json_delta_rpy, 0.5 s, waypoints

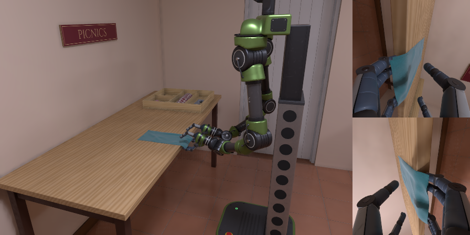R 468 -47 19, 95 9 -30, -30 -3 -95, 52, tips 0 -35 145, 12 35 147, -12 34 146. L 467 75 17, 95 -4 -31, 31 -1 95, 52, tips 0 35 145, 12 -34 146, -12 -34 146. Base. Camera -78 1477 726, 36 -87 -34, -93 -38 -3

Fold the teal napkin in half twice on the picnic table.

{"right": {"position": {"x": -2.7, "y": -0.5, "z": 9.6}, "grip": 0.42, "thumb": {"thumb_x": 0.0, "thumb_y": -0.2, "thumb_z": 0.0}, "index": {"index_x": 0.0, "index_y": -0.3, "index_z": 0.6}, "middle": {"middle_x": 0.0, "middle_y": 0.6, "middle_z": 0.0}}, "left": {"position": {"x": -1.9, "y": 0.0, "z": 8.8}, "grip": 0.42, "thumb": {"thumb_x": 0.0, "thumb_y": 0.2, "thumb_z": 0.0}, "index": {"index_x": 0.0, "index_y": -0.6, "index_z": 0.0}, "middle": {"middle_x": 0.0, "middle_y": -0.3, "middle_z": 0.0}}, "base": {"forward": 0.1, "left": -0.1, "turn_left": 0.0}}
